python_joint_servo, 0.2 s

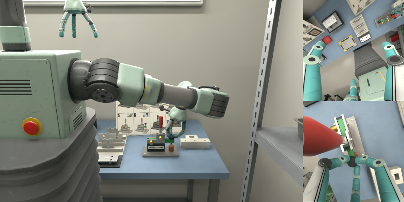R joints 40 70 -45 91 120 -99 92, 429 -447 100, 0 27 -96, 67 -72 -20, 20, tips 0 -19 146, 12 6 142, -12 18 146. L joints 141 1 -108 57 -88 133 -84, 453 -11 584, 0 0 -100, 0 -100 0, 142, tips 0 82 147, 71 -41 147, -71 -41 147. Torso joints 475. Base. Camera -512 -348 554, 96 0 -28, 0 -100 0
right.servo_j([0.695, 1.224, -0.786, 1.595, 2.096, -1.734, 1.613])
right.gripper.move(0.020)
right.move_thumb(0.000, -0.019, 0.146)
right.move_index(0.012, 0.006, 0.142)
right.move_middle(-0.012, 0.018, 0.146)
left.servo_j([2.454, 0.017, -1.890, 0.996, -1.539, 2.323, -1.473])
left.gripper.move(0.142)
left.move_thumb(0.000, 0.082, 0.147)
left.move_index(0.071, -0.041, 0.147)
left.move_middle(-0.071, -0.041, 0.147)
torso.move(0.475)
base.move(0.000, 0.000, 0.000)

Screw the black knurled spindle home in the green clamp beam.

right.servo_j([0.695, 1.225, -0.789, 1.598, 2.095, -1.739, 1.615])
right.gripper.move(0.027)
right.move_thumb(0.000, -0.023, 0.146)
right.move_index(0.014, 0.008, 0.142)
right.move_middle(-0.017, 0.019, 0.146)
left.servo_j([2.453, 0.016, -1.891, 0.993, -1.540, 2.324, -1.474])
